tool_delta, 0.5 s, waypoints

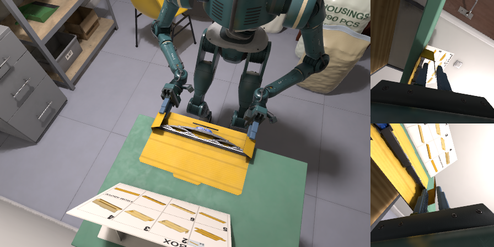R -125 833 521, -34 0 -94, -20 -98 7, 22. L 225 833 399, -33 1 -94, 20 -98 -8, 22. Base. Camera 871, -3 87 49, 100 4 0

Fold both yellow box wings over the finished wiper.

R496505500500500519509 L500503501500500481509 B500500500
